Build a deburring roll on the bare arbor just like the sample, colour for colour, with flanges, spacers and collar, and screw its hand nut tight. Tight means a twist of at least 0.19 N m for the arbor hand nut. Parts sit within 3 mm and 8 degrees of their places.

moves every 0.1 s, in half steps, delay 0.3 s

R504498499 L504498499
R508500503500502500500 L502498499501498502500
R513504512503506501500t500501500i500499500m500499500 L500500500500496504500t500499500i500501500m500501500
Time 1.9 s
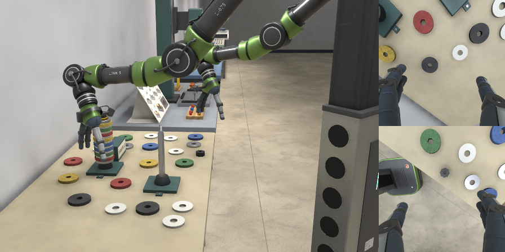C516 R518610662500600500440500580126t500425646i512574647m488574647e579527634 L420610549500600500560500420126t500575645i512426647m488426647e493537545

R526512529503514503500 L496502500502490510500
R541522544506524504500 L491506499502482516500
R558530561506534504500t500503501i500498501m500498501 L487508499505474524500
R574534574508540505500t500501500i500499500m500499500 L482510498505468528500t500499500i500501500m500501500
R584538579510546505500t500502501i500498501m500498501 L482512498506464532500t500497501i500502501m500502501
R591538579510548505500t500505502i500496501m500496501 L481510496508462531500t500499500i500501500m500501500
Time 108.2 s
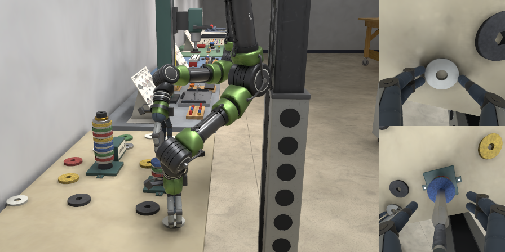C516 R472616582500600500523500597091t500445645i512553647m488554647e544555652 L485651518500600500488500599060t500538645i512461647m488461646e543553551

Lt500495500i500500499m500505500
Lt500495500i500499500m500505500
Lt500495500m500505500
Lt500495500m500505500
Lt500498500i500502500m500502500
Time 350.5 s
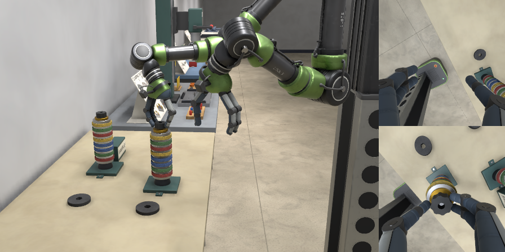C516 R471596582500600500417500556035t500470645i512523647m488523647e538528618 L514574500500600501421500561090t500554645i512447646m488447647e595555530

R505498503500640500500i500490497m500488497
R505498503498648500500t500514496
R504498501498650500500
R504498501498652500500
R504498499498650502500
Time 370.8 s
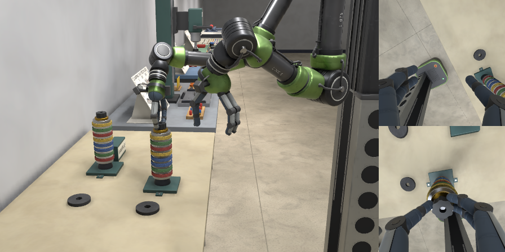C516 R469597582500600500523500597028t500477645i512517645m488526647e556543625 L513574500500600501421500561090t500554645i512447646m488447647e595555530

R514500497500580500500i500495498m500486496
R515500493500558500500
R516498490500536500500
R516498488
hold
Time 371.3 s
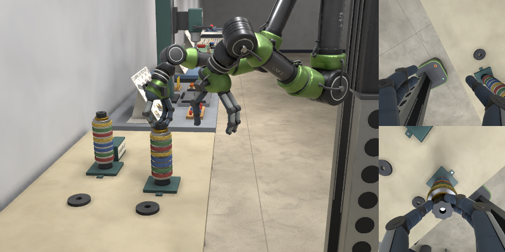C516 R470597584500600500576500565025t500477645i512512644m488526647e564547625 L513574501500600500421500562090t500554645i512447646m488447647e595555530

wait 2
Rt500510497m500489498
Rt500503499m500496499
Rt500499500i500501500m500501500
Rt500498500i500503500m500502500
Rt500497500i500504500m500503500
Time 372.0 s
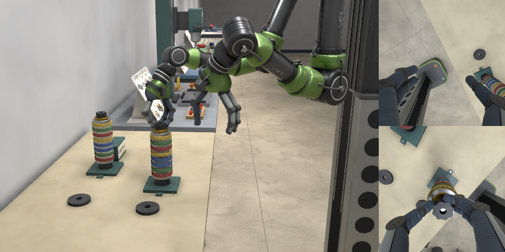C516 R470597584499600500582500557026t500476645i512511644m488527647e566547625 L513574501500600500421500561090t500554645i512447646m488447647e595555530

Rt500496500i500506501m500504500
Rt500487500i500525502m500510499
Rt500490501i500531503m500507500
Ri500533502m500504500
Ri500515501
Rt500499500i500500501
Ri500494501
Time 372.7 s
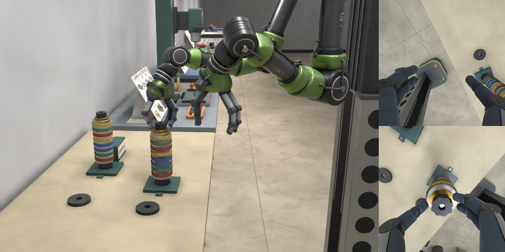C516 R471597582500600500583500556053t500464645i512533646m488536647e566547624 L514574500500600500421500561090t500554645i512447646m488447647e595555530

Ri500494500
hold
hold
Ri500499500
hold
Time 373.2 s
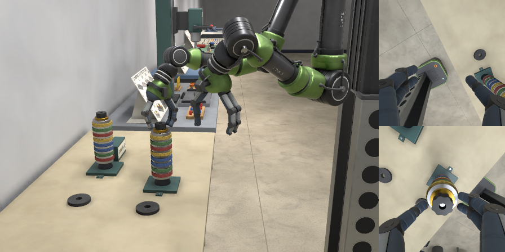C516 R471597582500600500583500556057t500463645i512537647m488536647e566547624 L513574501500600500421500561090t500554645i512447646m488447647e594555530

hold
R500500502500484500500
R500500502500464500500t500504500i500497500m500496500
R502498502500434500500t500502500i500498500m500498500
R503498503500408500500t500505499i500496499m500496499
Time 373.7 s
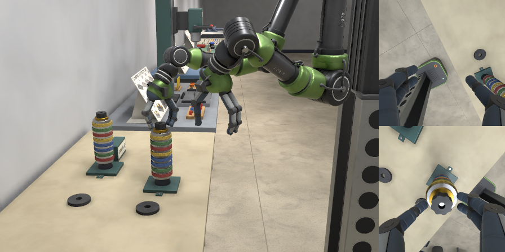C516 R471597582500600500583500556056t500463645i512536647m488536647e566547624 L514574500500600501421500561090t500554645i512447646m488447647e595555530

R502498502498392500500t500499500i500499500m500500499
R500498500496388501500t500499500
R500498500496402501500m500501500
R500496500498424500500
R502496502498452500500
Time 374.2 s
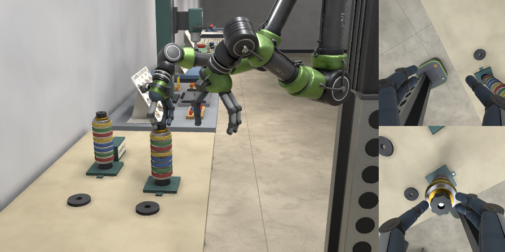C516 R472598582500600501543499590050t500466645i512533646m488533646e562546625 L514574501500600501421500561090t500554645i512447646m488447647e595555530

hold
R502498502
Rt500504500i500496500m500496500
Rt500505500i500495500
Ri500495500m500496500
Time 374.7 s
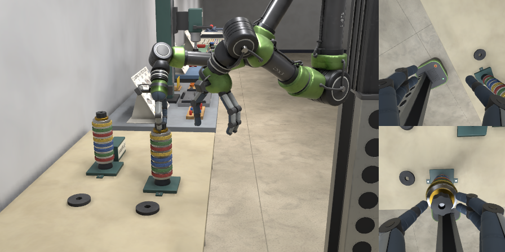C516 R471597582500600499502501600052t500465645i512534647m488534646e555542625 L514574500500600501421500561090t500554645i512447646m488447647e595555530

Rt500505500i500495500m500496500
Rt500505500i500495500m500496500
Rt500505500i500495500m500496500
Rt500505500i500495500m500496500
Rt500499500i500495500m500496500
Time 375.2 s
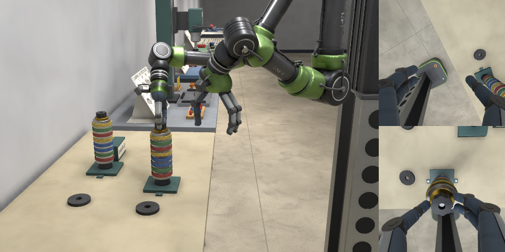C516 R471597582500600499501501600041t500471645i512528647m488529646e554542625 L514574500500600501421500561090t500554645i512447646m488447647e595555530

Ri500495500m500496500
Rt500502499i500499499m500501500
Rt500512497i500494498m500495499
Rt500521493i500488496m500489497
Rt500525490i500483494m500483494
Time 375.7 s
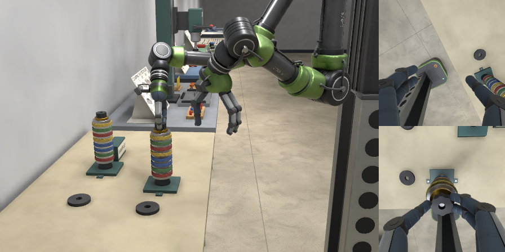C516 R471597582500600499501501600035t500472646i512523647m488525646e554542625 L514574500500600501421500561090t500554645i512447646m488447647e595555530

Rt500523491
Ri500482494m500483495
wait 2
R503498503500506500500
R503498503500512500500
R503498503500516500500
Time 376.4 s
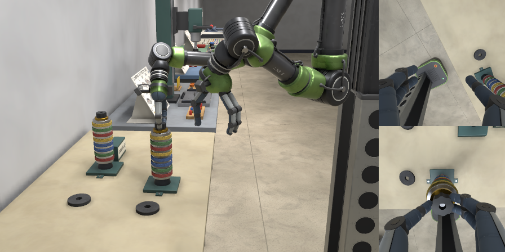C516 R471598582500600500502500600030t500476644i512522646m488524646e555542625 L514574500500600501421500561090t500554645i512447646m488447647e595555530

R503498503500516500500
R503498503500512500500
hold
hold
R503498503498504500500
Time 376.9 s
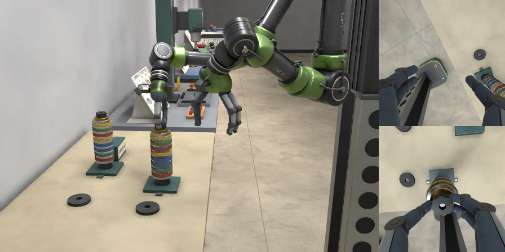C516 R471598582500600500508500600030t500476644i512522646m488524646e556542625 L514574500500600501421500561090t500554645i512447646m488447647e595555530

hold
hold
hold
Rt500511497i500491498m500491498
Rt500501500i500499500m500499500
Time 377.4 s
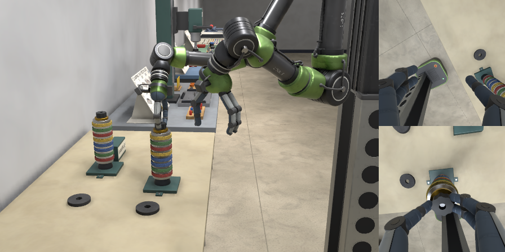C516 R471598582500600499511500599030t500476644i512522646m488523646e556543625 L514574500500600501421500561090t500554645i512447646m488447647e595555530

Rt500499500i500501500m500501500
Rt500498500i500503500m500503500
Rt500497500i500504500m500504500
R502498502t500492500i500510500m500508500
Rt500489500i500511500m500509500
Rt500492500
Rt500497500
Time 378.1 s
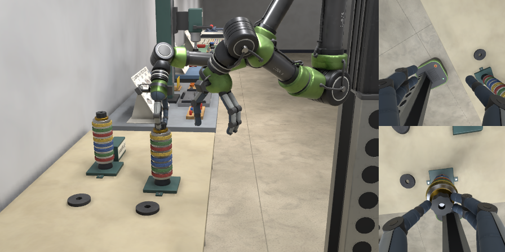C516 R471597582500600499512501599038t500471645i512525646m488527646e556543625 L514574501500600501421500561090t500554645i512447646m488447647e595555530

Rm500502500
R502492502t500499500i500502500m500502500
R502484502
R505464503t500497500i500504500m500504500
R506440507
R522428524t500496500i500505500m500505500
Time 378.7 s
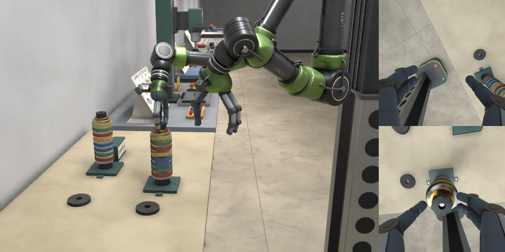C516 R471597582500600499512501599055t500463645i512536646m488535646e556543625 L514574500500600501421500561090t500554645i512447646m488447647e595555530

R544434548i500503500
R567450571t500496500i500504500m500504500
R581466586
R589476593t500497500i500503500m500503500
R589484595
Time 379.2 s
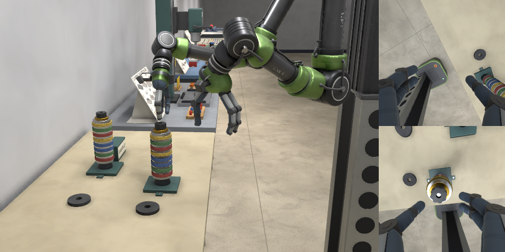C516 R474587585500600499512501599064t500459645i512540646m488540646e558544626 L514574500500600501421500561090t500554645i512447646m488447647e595555530

R589486595t500497500i500503500m500503500
R589488595
R587488593t500497500i500503500m500503500
R587486593
R579486587t500498500i500502500m500503500
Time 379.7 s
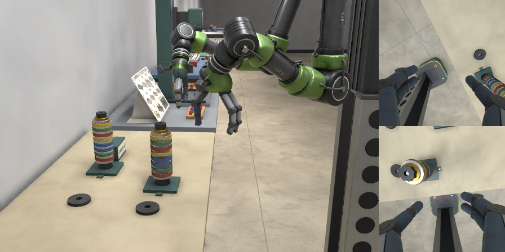C516 R490582603499600499512501599072t500455645i512544646m488544646e574551634 L514574501500600501421500561090t500554645i512447646m488447647e595555530

R571488576m500502500
R556492559
R542494542i500501500
R526496525
R513498513
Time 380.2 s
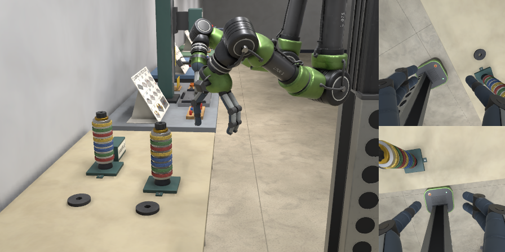C516 R506579620499600499512501599078t500452645i512547646m488547646e589554638 L514574501500600501421500561090t500554645i512447646m488447647e594555530

hold
hold
hold
hold
hold
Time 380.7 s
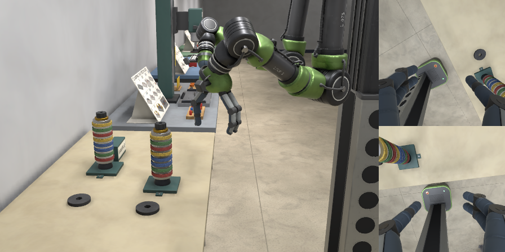C516 R512579626500600499512501599079t500452645i512547646m488548646e594555639 L514574501500600501421500561090t500554645i512447646m488447647e594555530

hold
hold
hold
hold
hold
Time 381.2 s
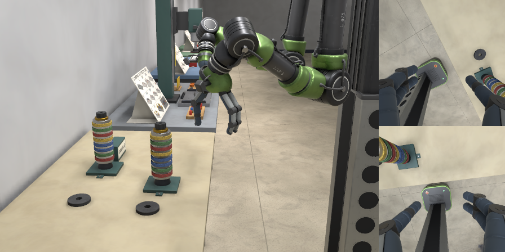C516 R512579626500600499512501599079t500452645i512547646m488548646e594555639 L514574501500600500421500561090t500554645i512447646m488447647e594555530

hold
hold
hold
hold
hold
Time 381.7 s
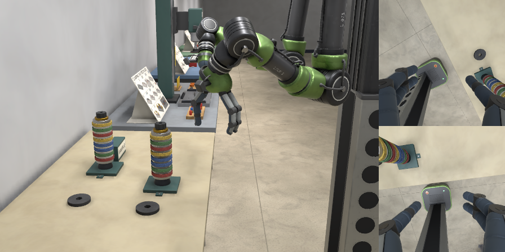C516 R512579626500600499512501599079t500452645i512547646m488548646e594555639 L514574501500600501421500561090t500554645i512447646m488447647e594555530

done
